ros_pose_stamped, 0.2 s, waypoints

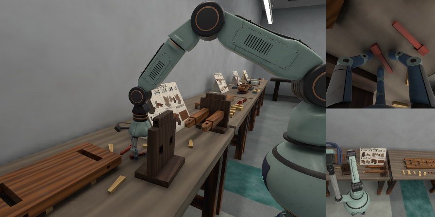R 529 134 18, 0 0 -100, 21 -98 0, 44, tips 0 -30 146, 26 15 147, -26 15 146. Base. Camera 82 691 399, 51 -83 -25, -85 -53 4
pose: {position: {x: 0.5294, y: 0.1336, z: 0.0178}, orientation: {x: 0.995, y: 0.103, z: 0.001, w: 0.002}}
gripper: {position: 0.0441}
thumb: {thumb_x: 0.0000, thumb_y: -0.0299, thumb_z: 0.1464}
index: {index_x: 0.0263, index_y: 0.0146, index_z: 0.1467}
middle: {middle_x: -0.0261, middle_y: 0.0151, middle_z: 0.1464}
base: {forward: 0.0000, left: 0.0000, turn_left: 0.000}

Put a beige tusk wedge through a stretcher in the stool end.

pose: {position: {x: 0.5264, y: 0.1356, z: 0.0428}, orientation: {x: 0.994, y: 0.112, z: 0.001, w: 0.002}}
gripper: {position: 0.0444}
thumb: {thumb_x: 0.0000, thumb_y: -0.0292, thumb_z: 0.1466}
index: {index_x: 0.0264, index_y: 0.0151, index_z: 0.1464}
middle: {middle_x: -0.0263, middle_y: 0.0151, middle_z: 0.1463}
base: {forward: 0.0001, left: 0.0001, turn_left: 0.000}
